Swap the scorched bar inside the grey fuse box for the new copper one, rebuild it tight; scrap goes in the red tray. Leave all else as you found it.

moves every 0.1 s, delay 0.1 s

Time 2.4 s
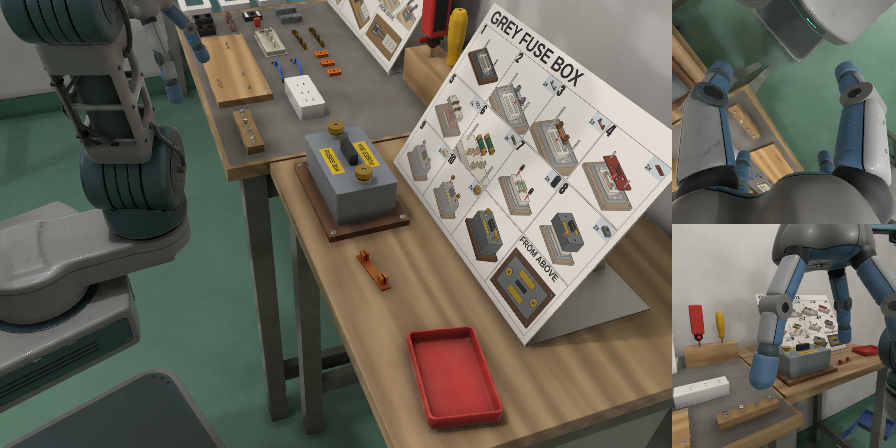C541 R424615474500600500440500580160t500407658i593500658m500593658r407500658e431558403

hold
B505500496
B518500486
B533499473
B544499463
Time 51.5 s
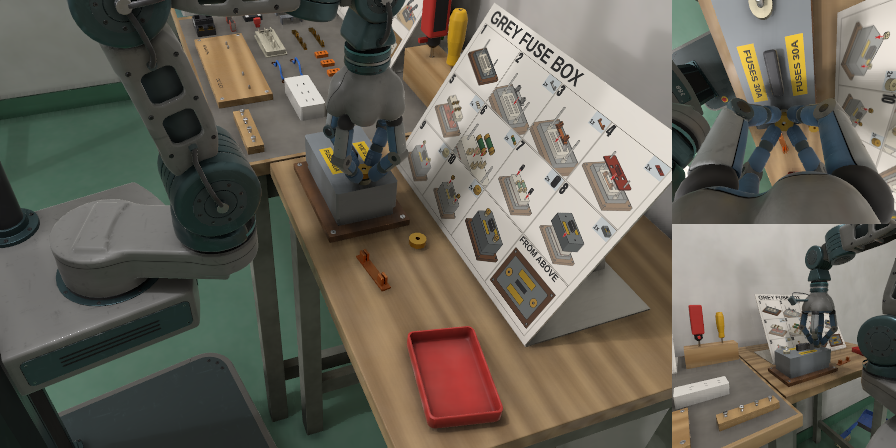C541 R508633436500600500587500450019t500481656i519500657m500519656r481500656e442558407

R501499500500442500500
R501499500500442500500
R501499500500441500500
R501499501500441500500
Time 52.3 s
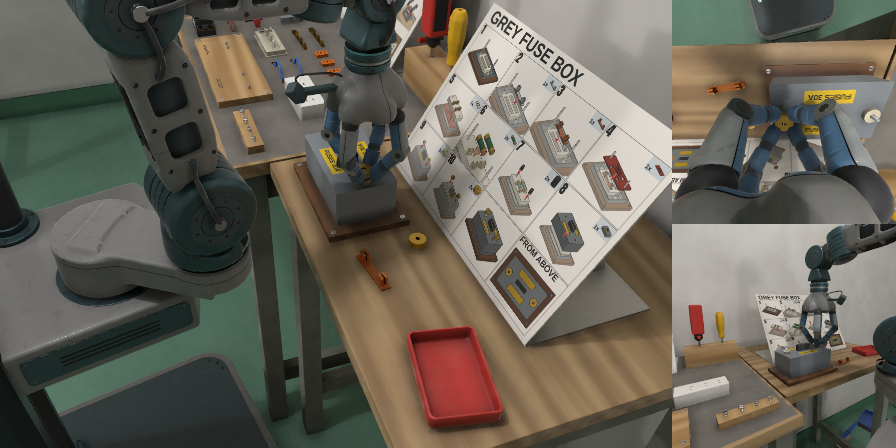C541 R507633436500600499527500596019t500481656i519500657m500519656r481500656e447557398

R501499500500442500500
R500499500500442500500
R500499500500441500500
R500499500500441500500
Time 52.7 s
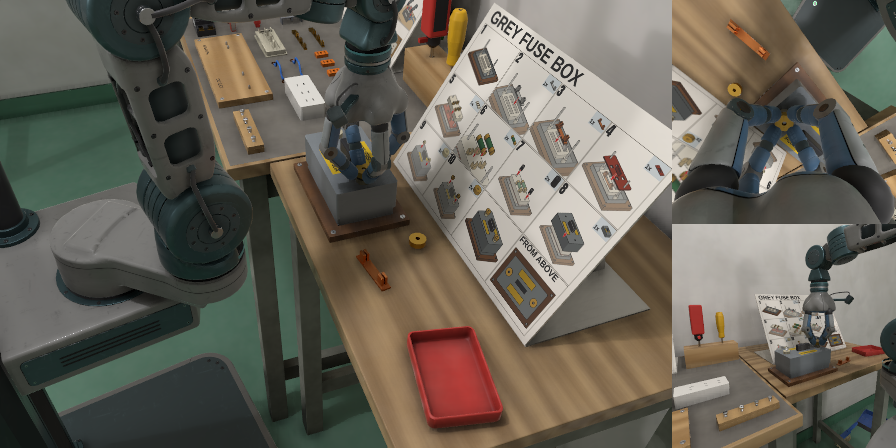C541 R508633436500600500445500583019t500481656i519500657m500519656r481500656e449557396

R500499500500441500500
R500499500500441500500
R500499500500445500500
R500499500500465500500
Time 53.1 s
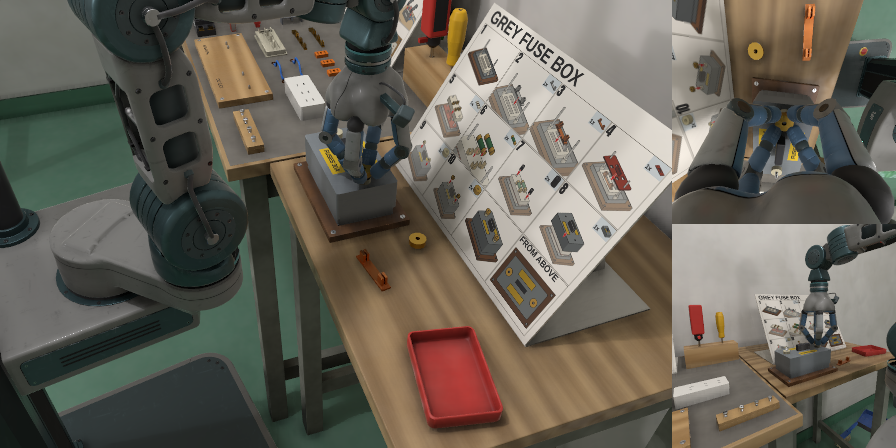C541 R508633436500600500401500514019t500481656i519500657m500519656r481500656e450556395

hold
hold
Rt500505498i489500495m500490496r510500496
hold
R500498500500502500500t500502499i495500498m500495498r505500498
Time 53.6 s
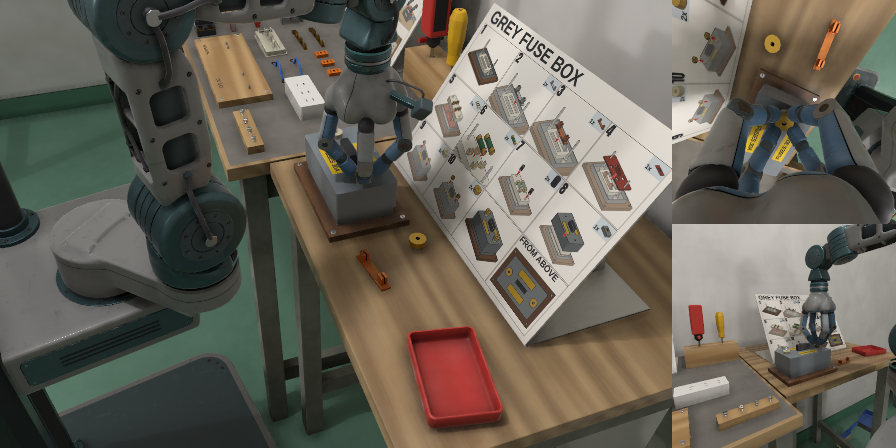C541 R508633436500600500400500503019t500481656i519500657m500519656r481500657e450556395

R500495500500506500500t500501500i499500500m500500499r500500499
R500493500500520500500t500498500i502500500m500502500r498500500
R500492500500540500500i502500499r498500499
R500496501500555500500e499500500
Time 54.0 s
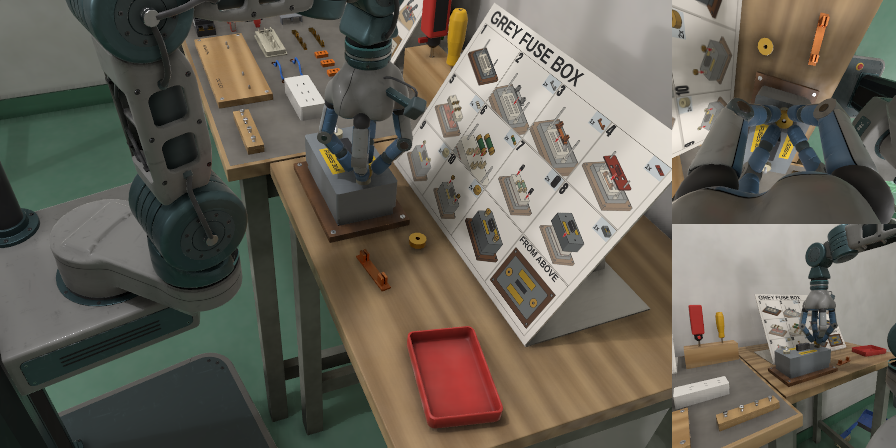C541 R508631436500600500403500524021t500480656i520500657m500520656r480500657e449556395

R500499500500560500500t500497500i503500500m500502500r497500500
R500500499500561500500t500497501i503500501m500503501r497500501
R500500500500561500500
R500500501500561500500t500498501
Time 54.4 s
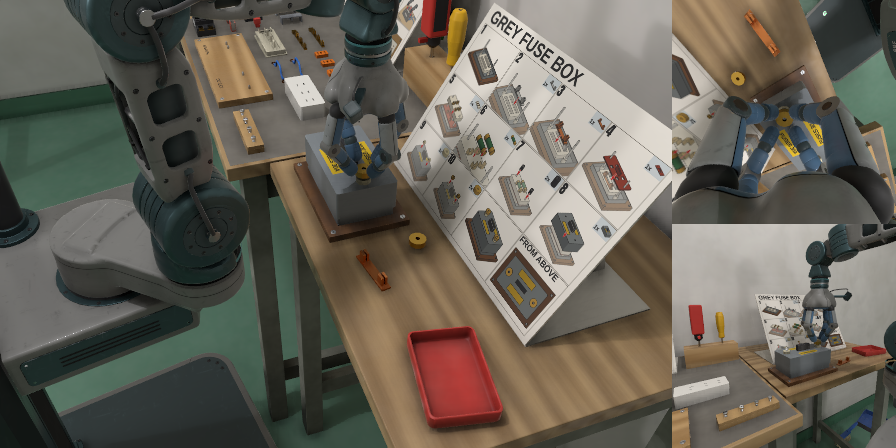C541 R508630436501600500466500594028t500477657i523500657m500523657r477500657e448557396

R500500500500560500500
R500500500500560500500i501500500m500501500
R500500500500561500500r499500500
R500500500500561500500
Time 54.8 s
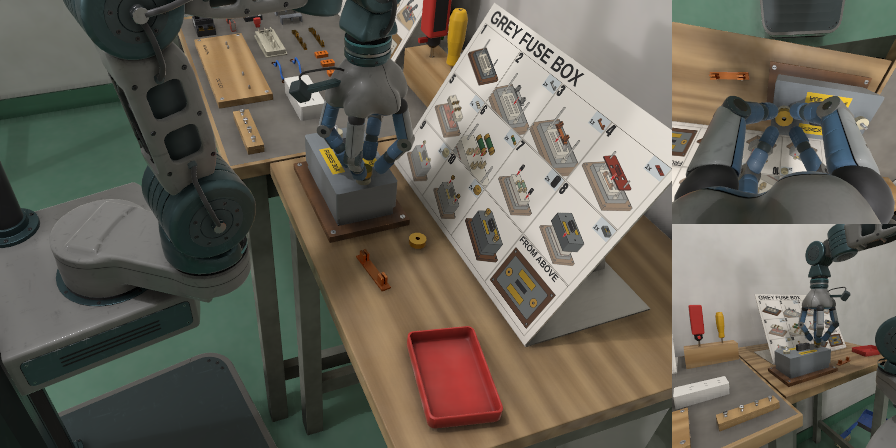C541 R508630436501600500541500591029t500476657i524500657m500524657r476500657e447557398

R500500500500561500500
R500500500501561500500e497501507
R500500500501560500500
R500500500500560500500
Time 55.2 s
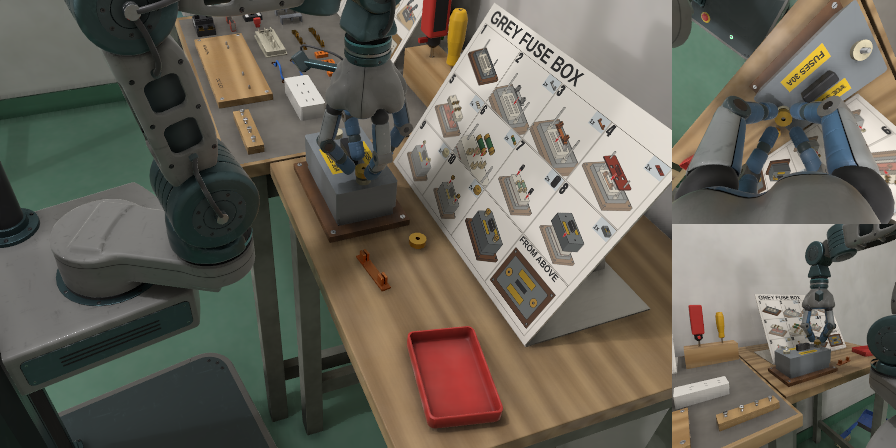C541 R508630436500600500599500515030t500476657i525500657m500524657r475500657e444558402

R500500500500561500500
R500500500500561500500
R500500500500560500500
R500500501500560500500
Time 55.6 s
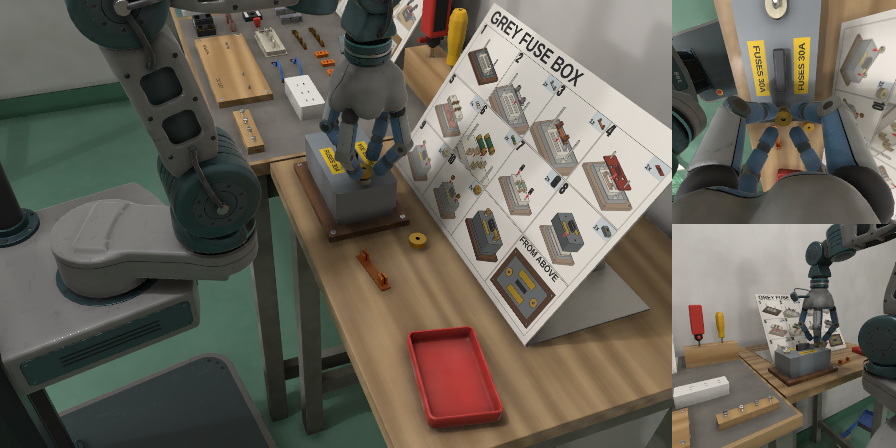C541 R508630436500600500574500433030t500476657i525500657m500525657r475500657e442558408

R500500500500561500500e495502512
R499499499500561500500
R500499500500560500500
R500501501500560500500
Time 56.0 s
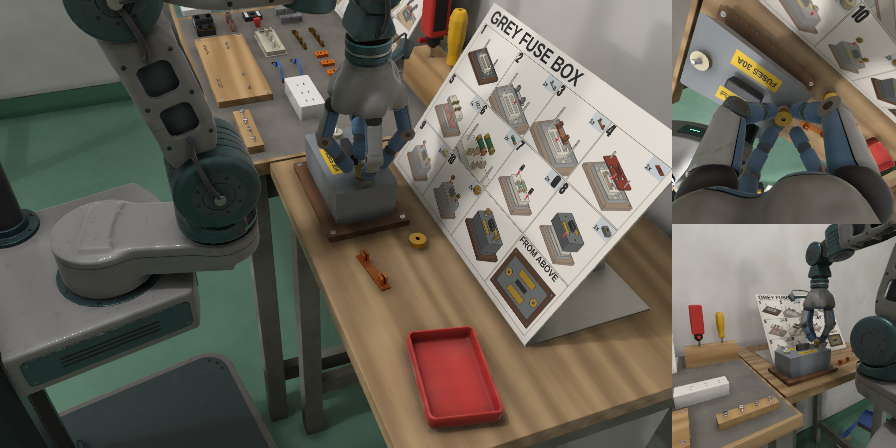C541 R508630436500600500506500400030t500476657i525500657m500525657r475500657e440559412

R500503500500561500500
R500504500500561500500e496500516
R500505501500560500500e497499515
R500505500500547500500
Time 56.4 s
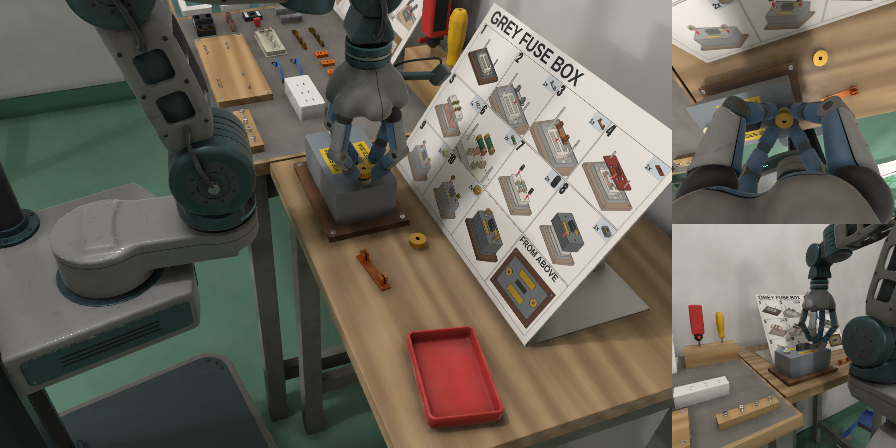C541 R508632436500600501419500441030t500476657i525500657m500525657r475500657e438559421

R500503500499524500500
hold
R500500500500500500500
hold
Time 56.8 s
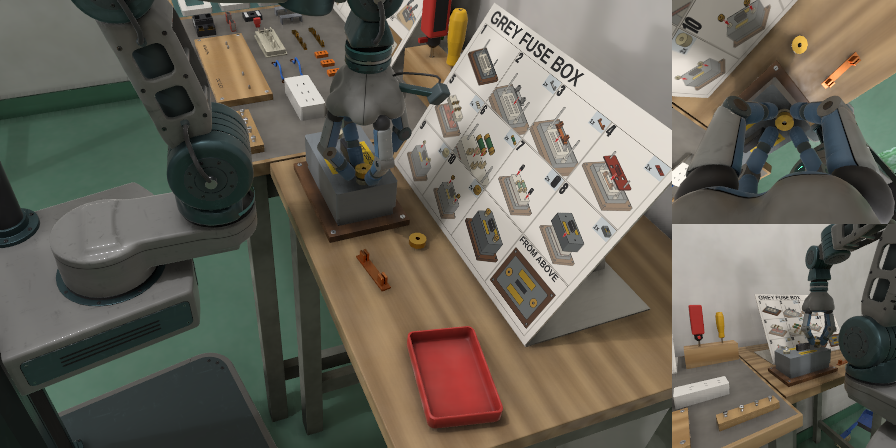C541 R508633436500600500409500459030t500476657i525500657m500525657r475500657e437559423

hold
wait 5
R500501500t500505500i495500500m500495500r504500500
R500501500500497500500
R500501500500488500500r504500500
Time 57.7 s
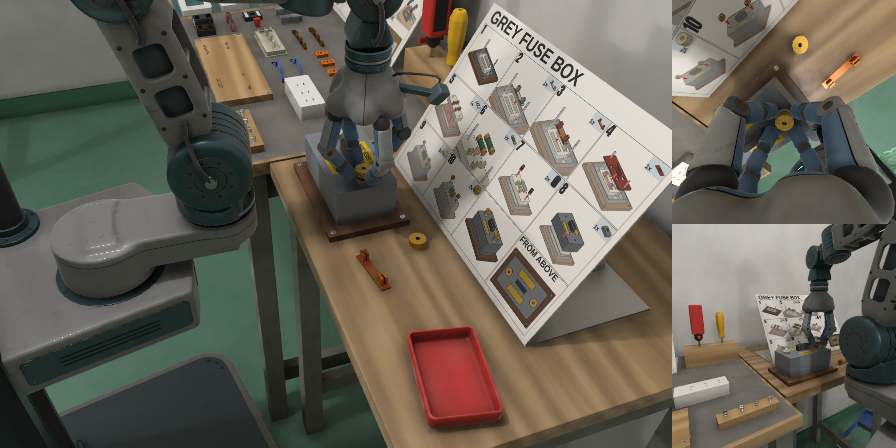C541 R508633436500600500409500459026t500478657i523500657m500523657r477500657e437559423

R500500500500476500500t500501499i497500499m500497499r503500499
R500500500500461500500t500505497i491500495m500491495r508500496
R500500500500448500500t500509495i485500491m500484491r514500492
R500500500500442500500t500509495i484500491m500483491r515500492
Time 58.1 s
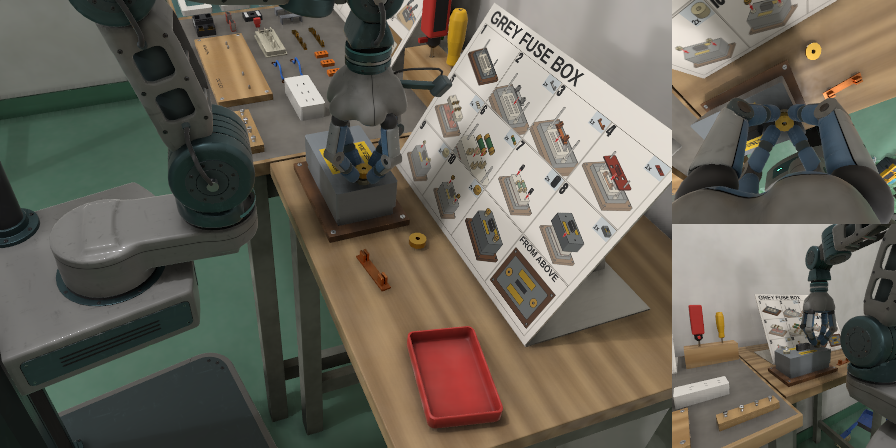C541 R508633436500600500428500431021t500480657i520500657m500521657r480500657e438559421

R500499500500441500500i485500492m500485492e505500480
R500499500500441500500
R501499500501441500500
R501499500501441500500
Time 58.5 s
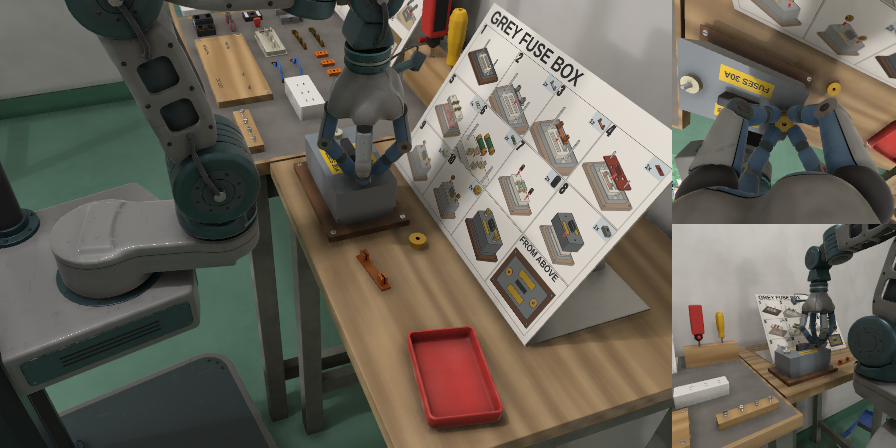C541 R508633436500600500515500401019t500482656i519500656m500519656r481500656e440559412

R501499500500440500500
R501499500500440500500
R501499500500441500500
R501499500500441500500e507498485
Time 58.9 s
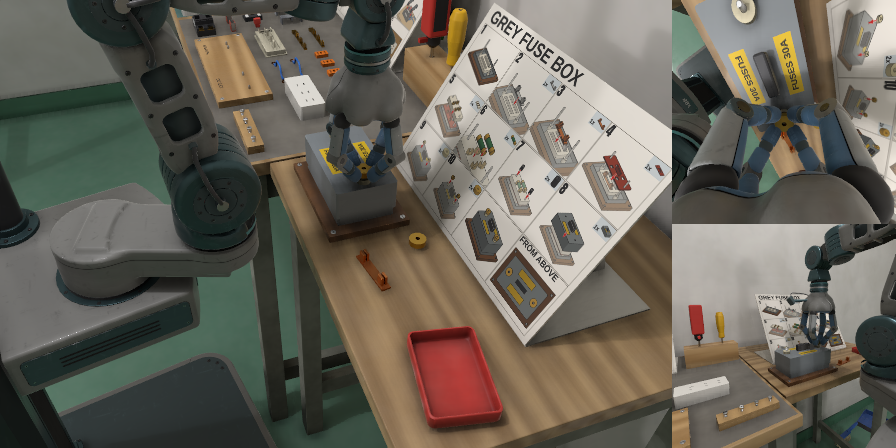C541 R508633436500600499579500439019t500481656i519500656m500519656r481500656e442558407

R501499500500441500500
R501499500501441500500
R501499500500441500500
R501499500500440500500
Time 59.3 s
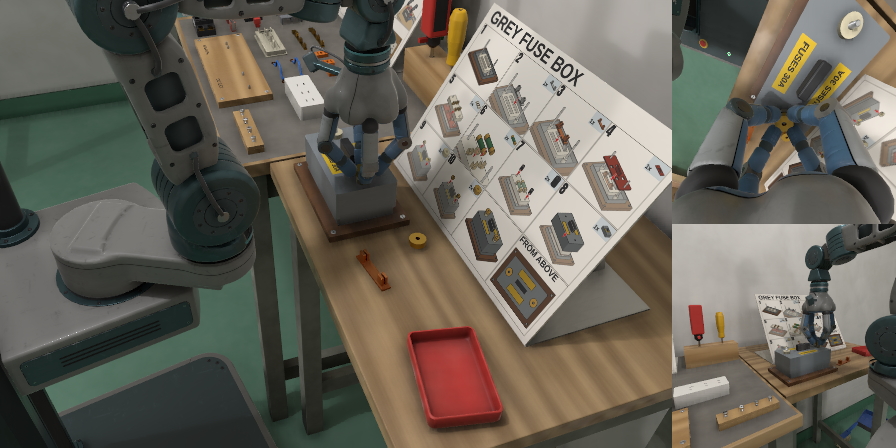C541 R508633436500600500598500520019t500481656i519500656m500519656r481500656e445557402

R501499501500440500500
R501499500500441500500
R501498500500441500500
R501498500500441500500
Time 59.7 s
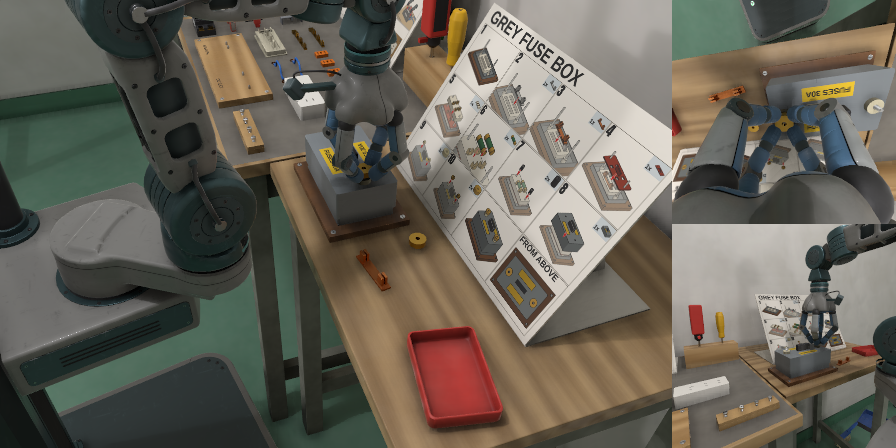C541 R508633436500600500538500592019t500481656i519500656m500519656r481500656e447557398

R500499501500441500500
R500499501500441500500
R500499500500440500500
R500499500500440500500
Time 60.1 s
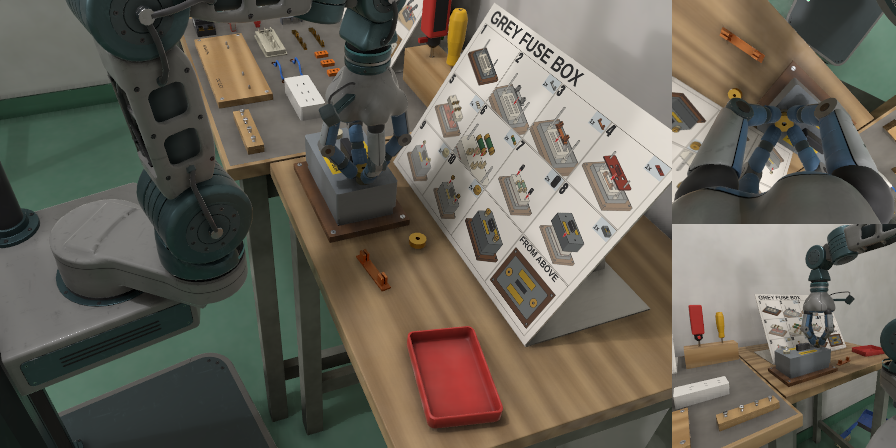C541 R508633436500600500454500589019t500481656i519500656m500519656r481500656e449557396

R500499500500441500500
R500499500500441500500
R500499500500445500500
R500499500500465499500
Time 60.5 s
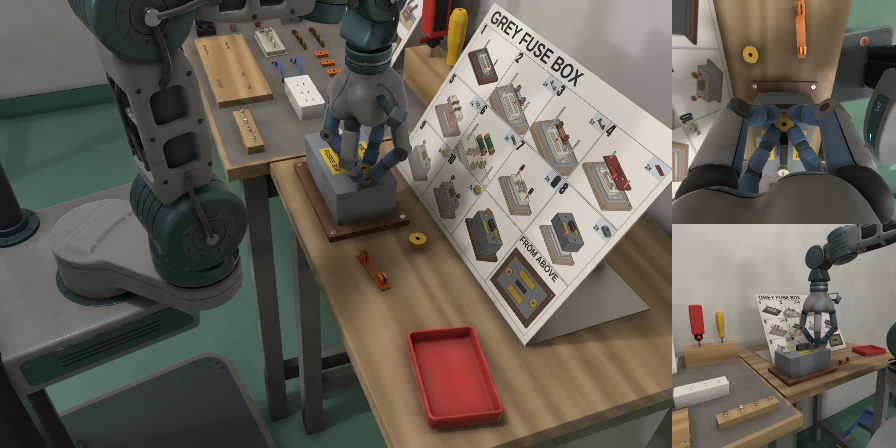C541 R508633436500600500403500523019t500481656i519500656m500519656r481500656e450556395

R500499500500486499500
hold
Rt500504499i491499496m500491496r508499497
Ri491499496
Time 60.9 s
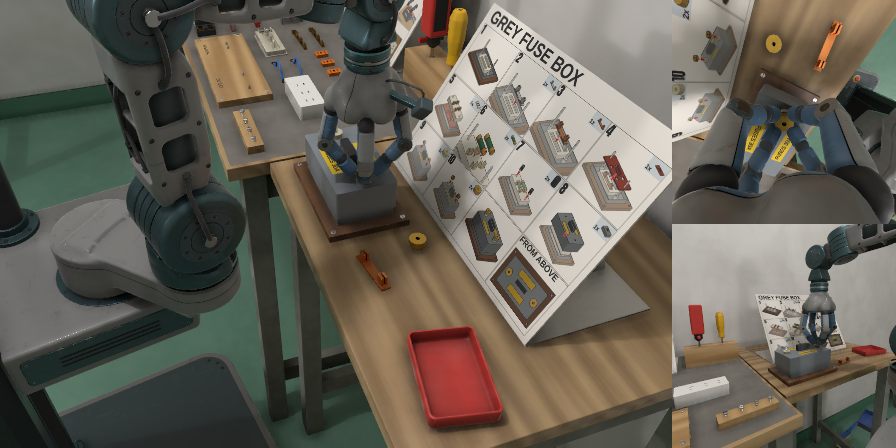C541 R508633436501600500400501502019t500481656i519500656m500519656r481500656e450556394

R500498500500503500500t500502499i495500498m500495498r504500498
R500495500500506501500t500500499i499500500m500499500r500500499
R500493500500520501500t500499500i502500500m500501500r499500500
R500493500500541500500t500499499
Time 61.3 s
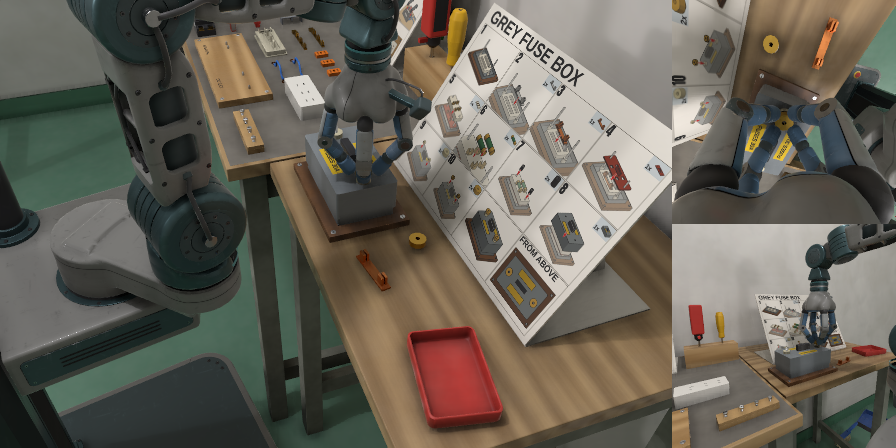C541 R508632436500600500401500515021t500480656i520500657m500520657r480500656e449556395

R500496501500555500500t500499500r499500500
R500499501500560500500t500498500i502500500m500503500r498500500e499500501
R500500500500561500500t500497502i502500501r497500501
R500500499500561500500i503500501m500503501r497500501
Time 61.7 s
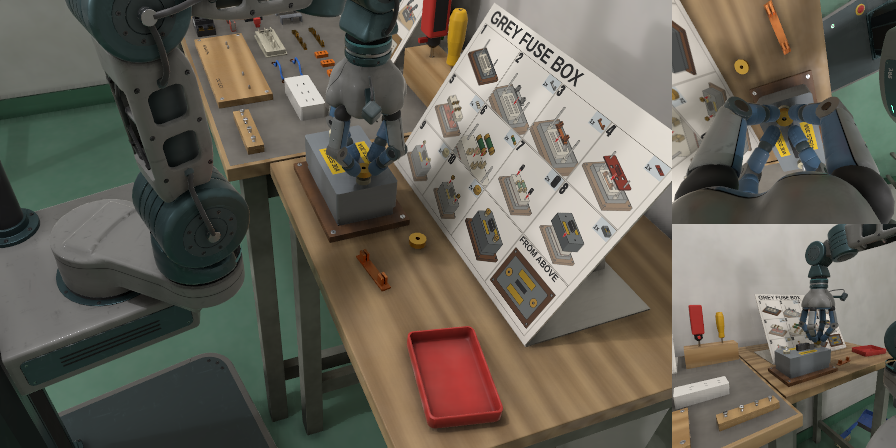C541 R508630436500600500445500584025t500478656i522500657m500522657r479500656e448556395

R500500501500560500500t500497501m500502501r497500501
R500500501500560500500
R500500500500561500500t500499500
R500500500500561501500m500501500
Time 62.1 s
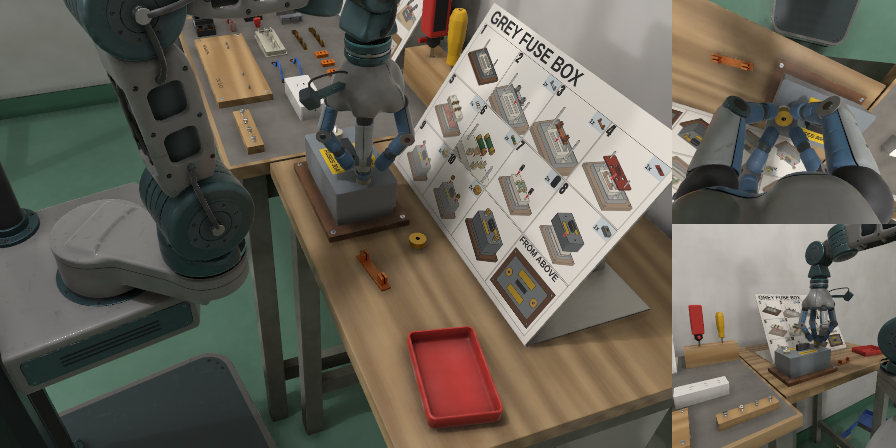C541 R508630436501600500530500595029t500476657i524500657m500524657r476500657e447557398

R500500500500561501500
R500500500500560500500
R500500499500560500500e495501506
R500500500500561500500
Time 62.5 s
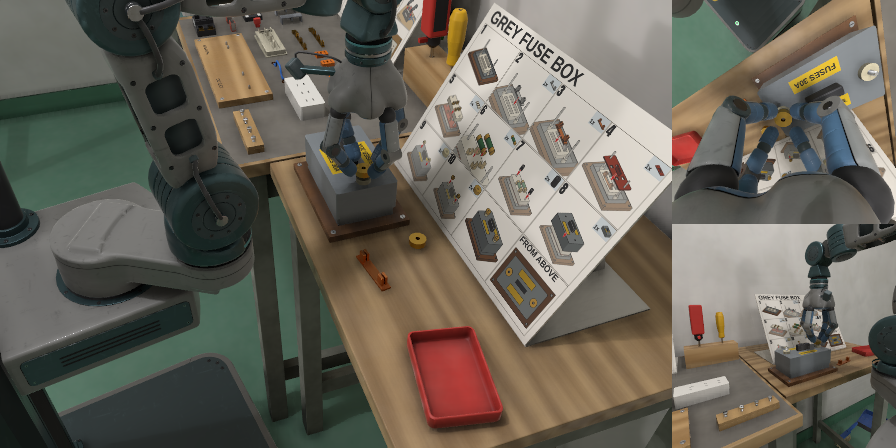C541 R508631436500600500593500537030t500475657i524500657m500525657r476500657e445557401

R500500500500561500500
R500500501500561500500
R500500500500561500500
R500500500500560500500
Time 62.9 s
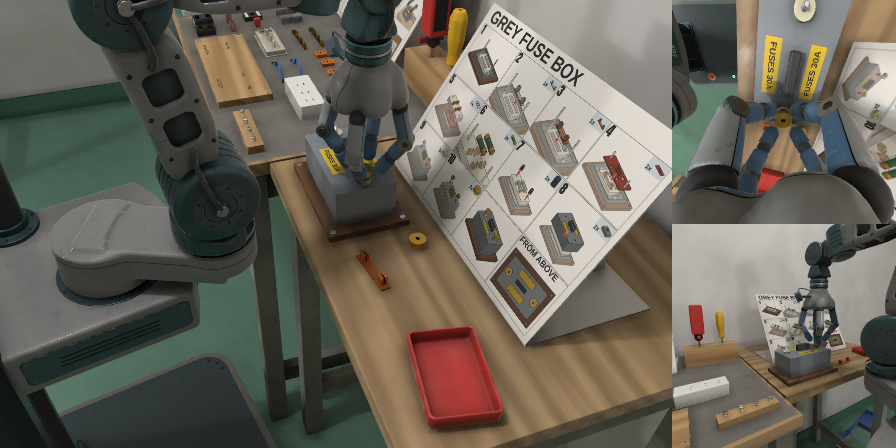C541 R508631436500600500592500461030t500476657i524500657m500525657r476500657e443558405

R499500500500560500500e495501511
R500500500500561500500
R500500500500561500500
R500500500500560500500
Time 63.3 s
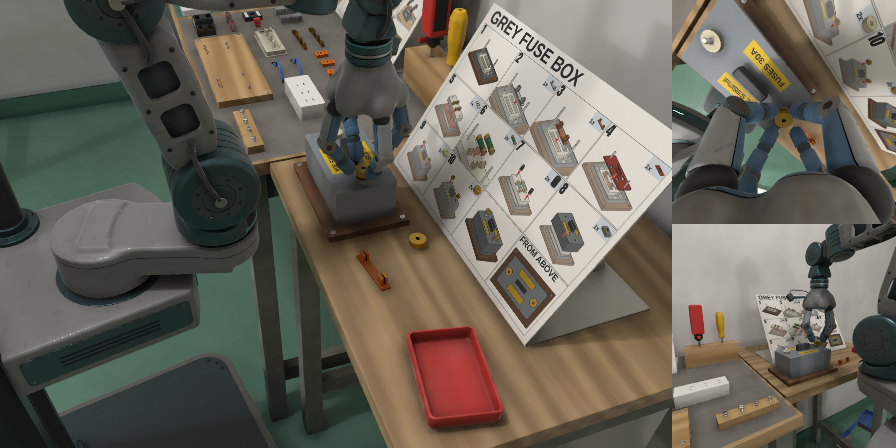C541 R508631436500600501517501402030t500476657i524500657m500525657r476500657e440558412

R500501500499560500500
R500502500499561500500
R500504501500561500500e496501515
R500505500500560500500
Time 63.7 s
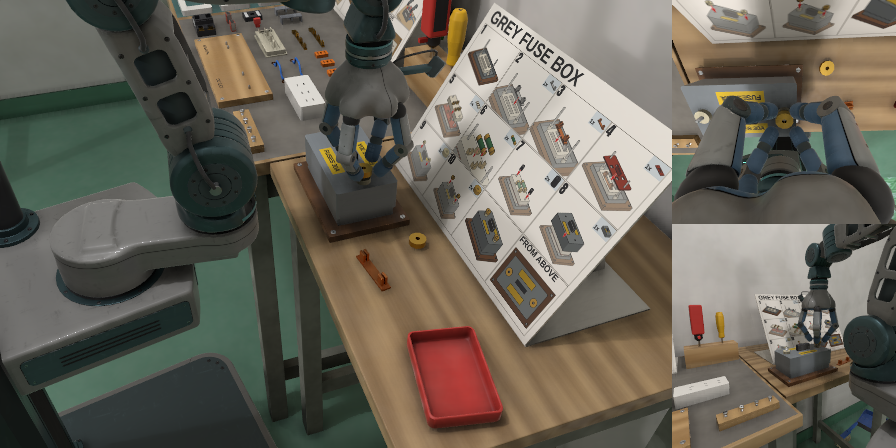C541 R508632436500600500435500424030t500476657i524500657m500525657r476500657e438559420

R500504499500547500500
R500502501499524500500
R500500500
hold
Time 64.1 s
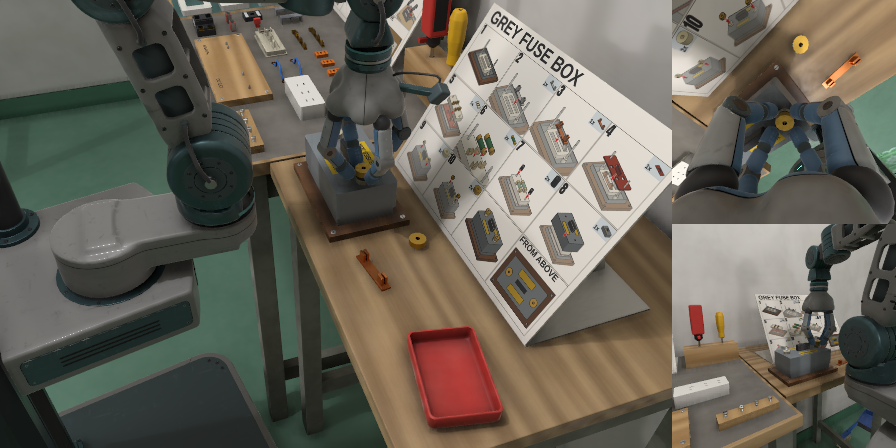C541 R508633436500600500409500459030t500476657i524500657m500525657r476500657e438559423

hold
R500500500t500504500i495500500m500495500r504500500
R500501500500497499500
R500501500500488499500t500504500i496500500
R500500500500476500500t500501499i496500498m500496498r503500499
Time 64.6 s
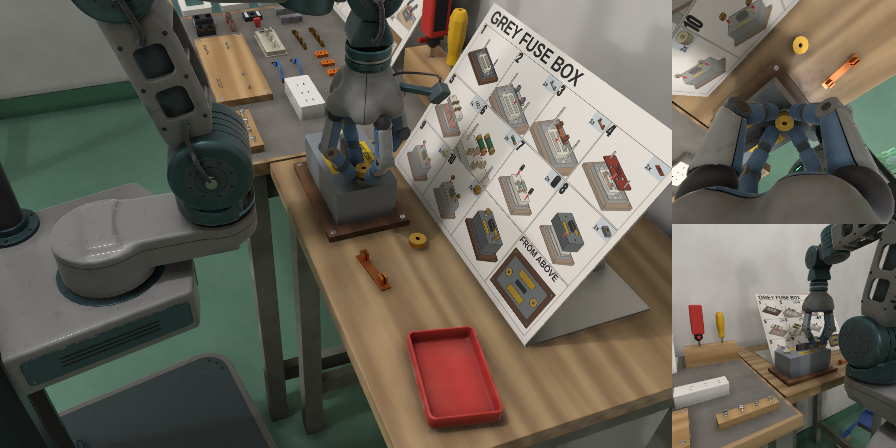C541 R508633436500600500410500457025t500478657i522500658m500522658r478500657e437559423

R500500500500460501500t500505497i491500495m500491495r508500496
R500500500500448500500t500508495i485500491m500485491r514500492
R500500500501442500500t500509496i484500492m500484492r515500492e504500480
R500499500501441500500t500508496
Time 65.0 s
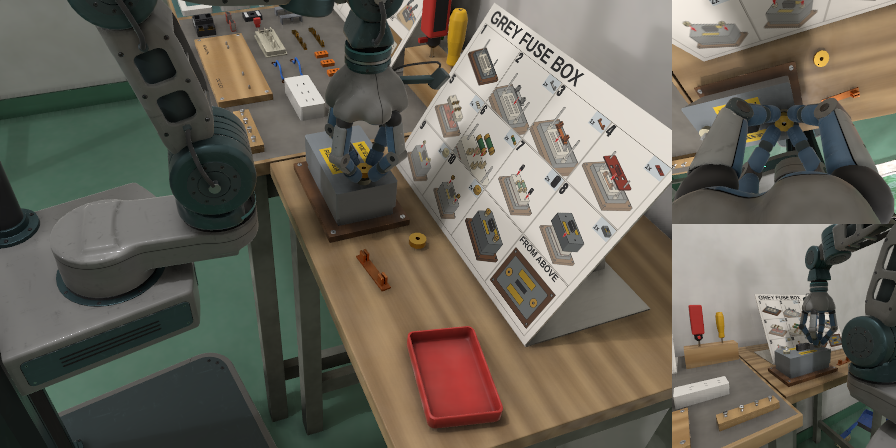C541 R508633436500600500444500417020t500481656i519500656m500520656r481500656e438559419

R500499500500441500500
R500499500500441500500m500486493
R500499500500441500500
R501499500500441500500
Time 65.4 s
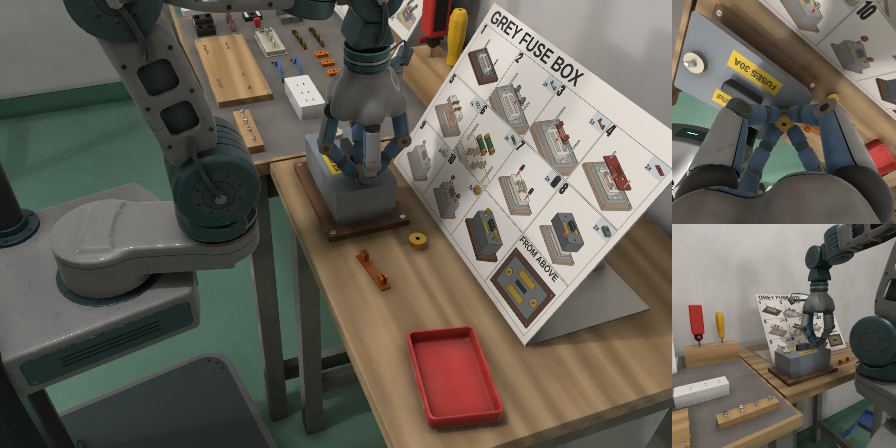C541 R508633436500600500537500407019t500481655i519500656m500519656r481500656e441559410

R501499500500441500500e508498484
R500499500500441500500
R500499500500441500500
R501499500500441501500
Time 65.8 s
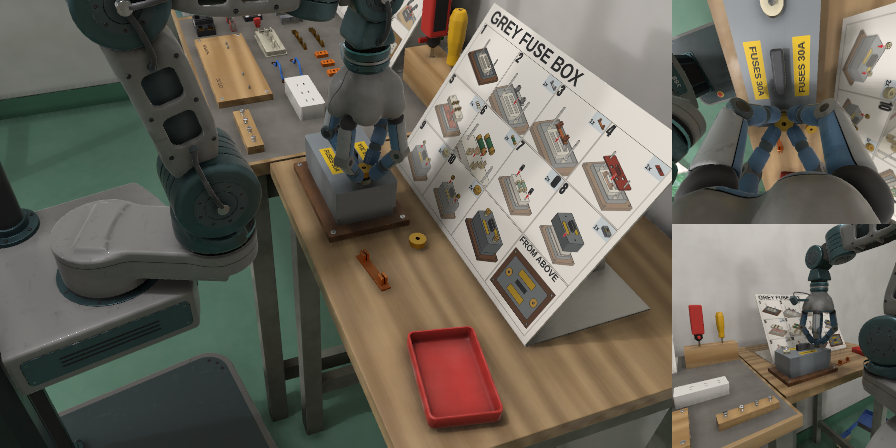C541 R508633436500600500594499467019t500481655i519500656m500519656r481500656e443558404

R501499500500440501500
R501499500500440500500
R501499501500441500500
R501499501500441500500
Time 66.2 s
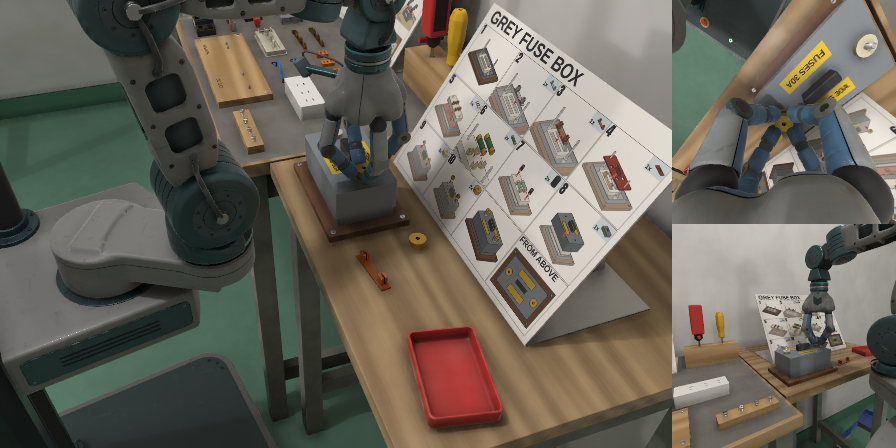C541 R508633436500600500591500542019t500481655i519500656m500519656r481500656e445557401

R500499501500441500500
R500499500500441500500
R500499500500441500500
R500499500500441500500
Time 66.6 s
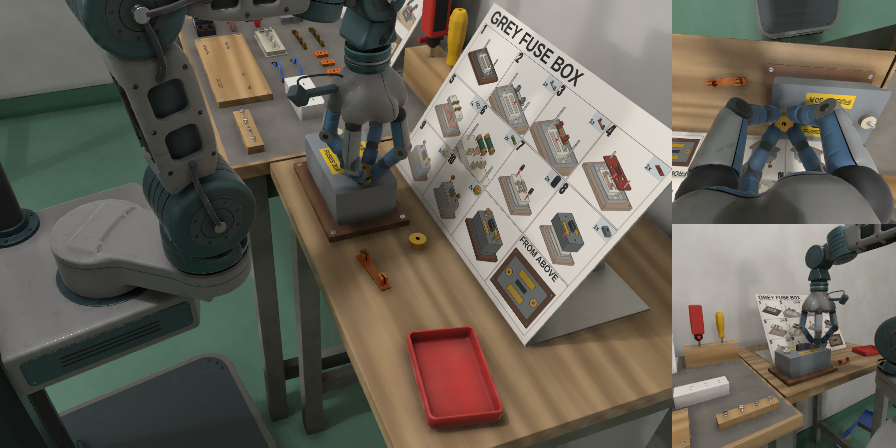C541 R508633436500600500528500596019t500481655i519500656m500519656r481500656e447557398

R500499500500441500500
R500499501500441500500
R500499500500441500500
R500499500500440500500
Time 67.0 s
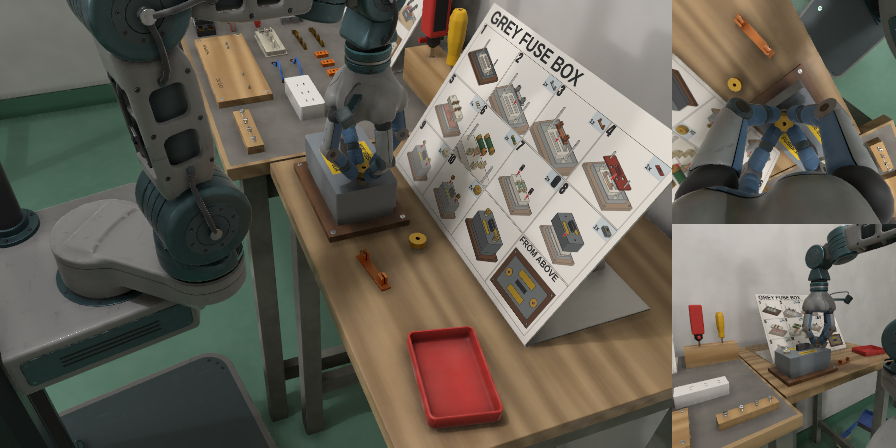C541 R507633436500600500437500577019t500481655i519500656m500519656r481500656e449557396

R500499500500441500500
R500499500501445500500
R500499500501465500500
R500499500500486499500
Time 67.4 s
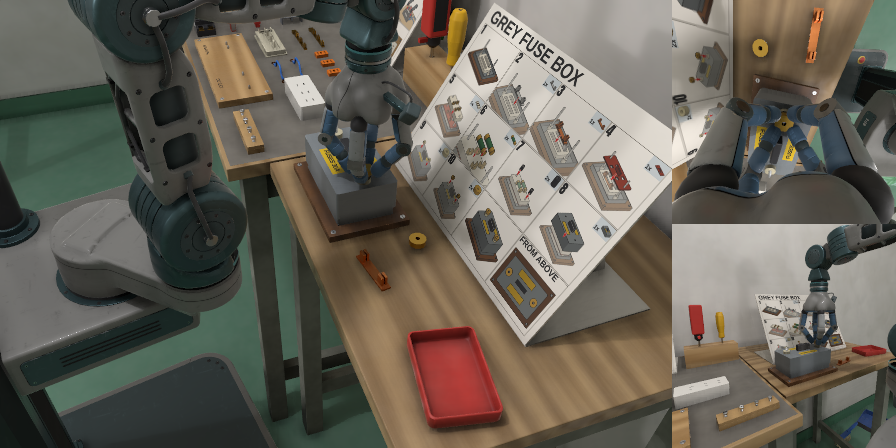C541 R507633436500600500401500515019t500481655i519500656m500519656r481500656e450556395

Rt500506498i488500494m500489495r511500495
Rt500504498i490500495m500491496r508500496
hold
R501498500500503500500t500502499i495500498m500495498r504500498
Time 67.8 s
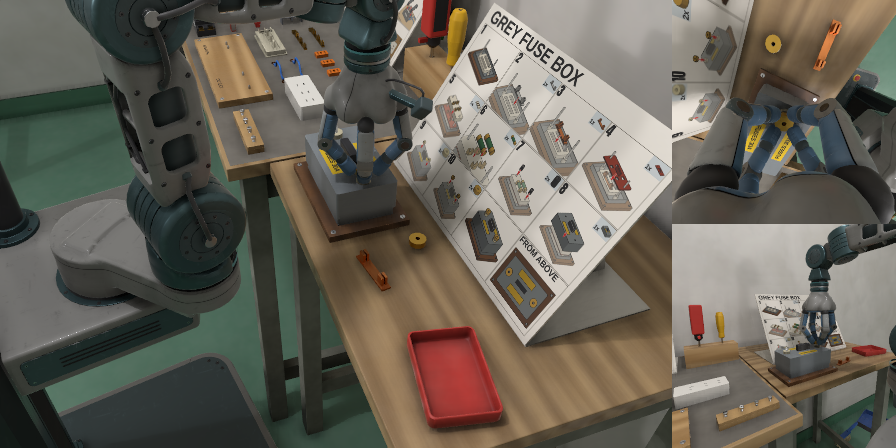C541 R508633436501600500400501502019t500481656i519500656m500519656r481500656e449556394

R501495500500506500500t500501500i499500500m500499500r501500500
R500494500500519500500t500498500i502500500m500501500r499500500
R500493500500537500500
R500496500500551500500
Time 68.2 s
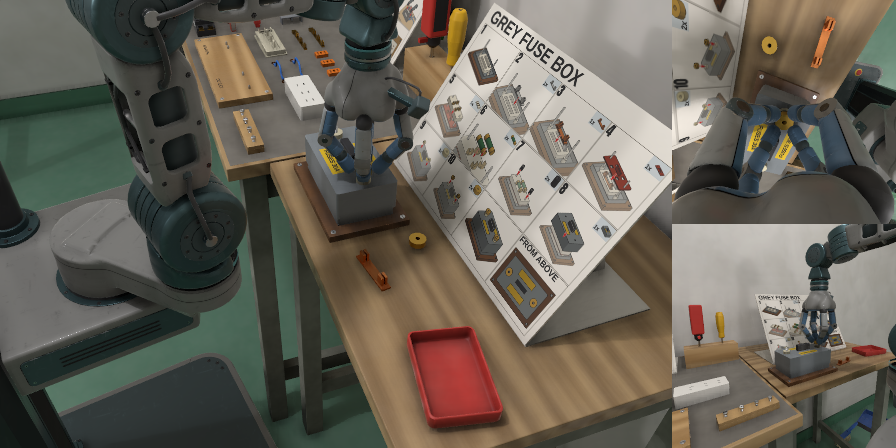C541 R508631436501600500402501522021t500480656i520500657m500520657r480500656e449556395

R500499500500555500500i502500500m500502500r498500500e500500501
R500500500500556500500t500498501i503500501m500503501r497500501
R500500500500556500500t500498501r497500501
R500501501500556500500t500497501m500503500r497500501
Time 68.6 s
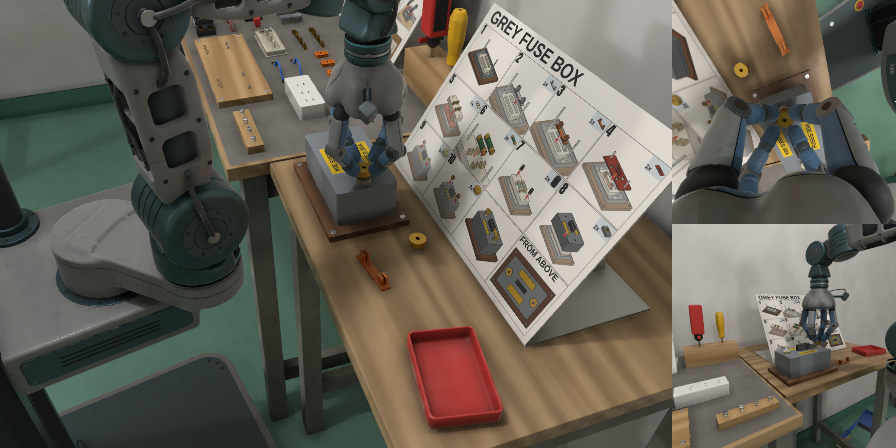C541 R508630436501600500448501585025t500478656i522500657m500522657r478500656e448557396

R499501500501556500500t500498501i502500500m500502500
R500500500501556500500i501500500
R500500500500555501500
R500500500500555501500
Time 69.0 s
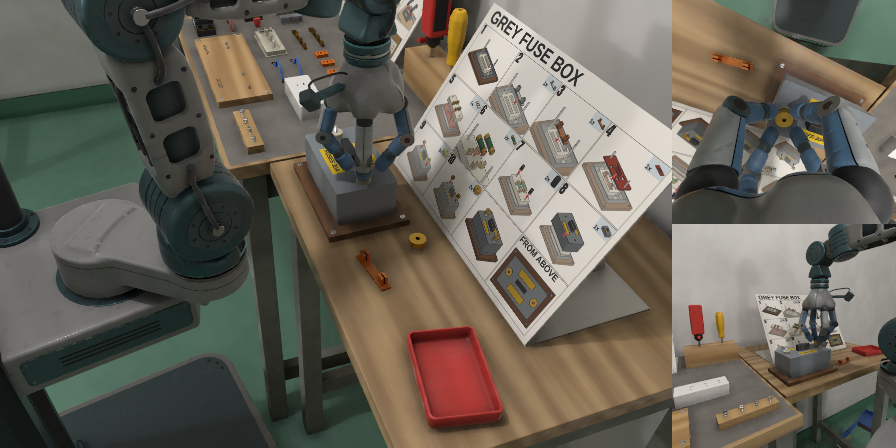C541 R508631436501600500526500596030t500476657i524500657m500524657r476500657e447557398

R500500500500556500500
R500500500500556500500
R500500500500555500500e497501506
R500500500500555500500
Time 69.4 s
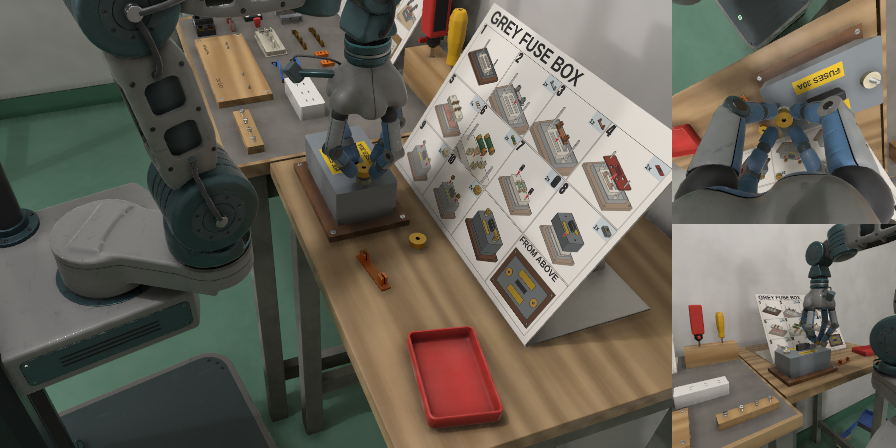C541 R508631436500600500588500547030t500475657i524500657m500524657r476500657e445557401

R500500500500556500500
R500500500500556500500
R500500500500556500500
R500500500500556500500
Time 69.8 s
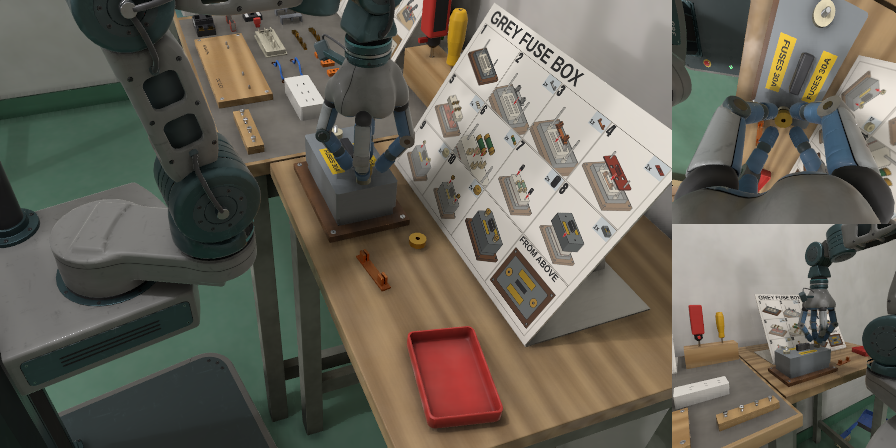C541 R508631436500600500598500478030t500475657i524500657m500524657r476500657e443558404

R500502500500555500500e495501510
R500504500500555500500
R500504500500556500500
R500503501500544500500
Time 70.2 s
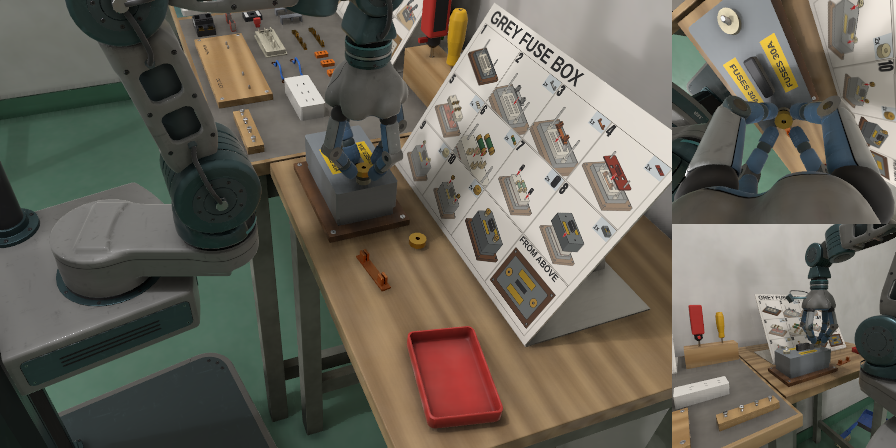C541 R508632436500600500542500409030t500475657i524500657m500524657r476500657e441558411

R500502501500522500500
hold
R500500500
hold
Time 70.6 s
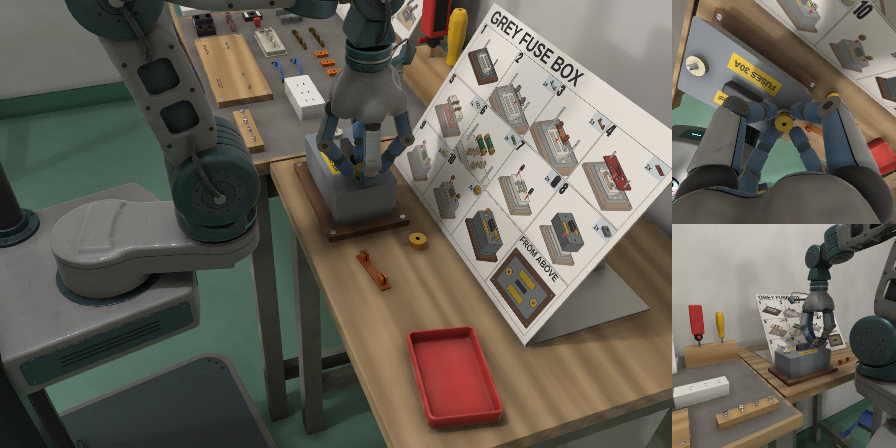C541 R508632436499600500514500401030t500475657i524500657m500524657r476500657e440558413

Rt500505500i496500500m500496500r504500500
R500501499
R500501499500497499500i496500500m500496500
R500501500500488499500t500502499i496500499m500496499r504500499
R500500500500476500500t500505497i491500496m500491496r509500496
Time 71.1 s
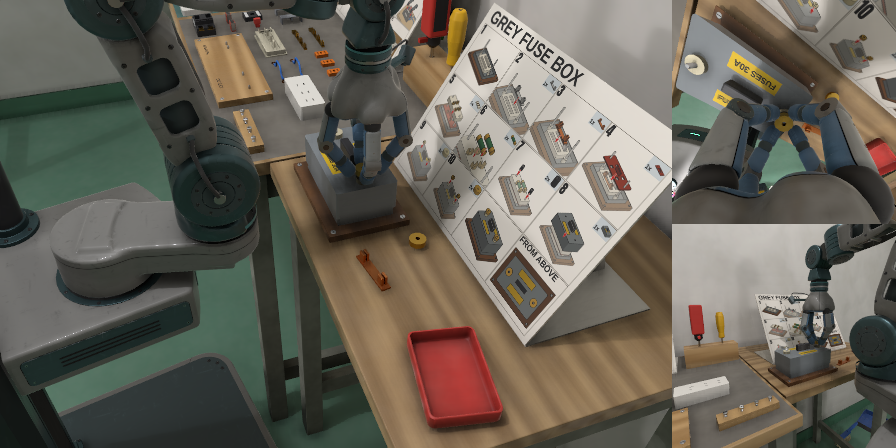C541 R508633436500600500515500401023t500480657i521500657m500521657r479500657e440559412

R500500500500460501500t500509495i486500492m500485492r515500492
R500500500500448500500t500510495i485500492m500484492r516500492e507499485
R500500500500442500500i485500492m500484492r516500492
R500499500500441500500
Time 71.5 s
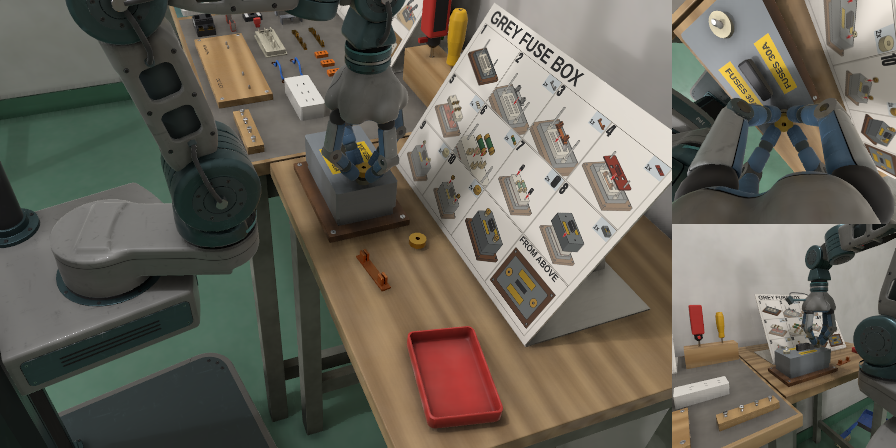C541 R508633436500600500571500430019t500481656i519500656m500520656r480500656e442558407

R500499500500440500500
R500499500500440500500
R501499500500441500500
R501499500500441500500
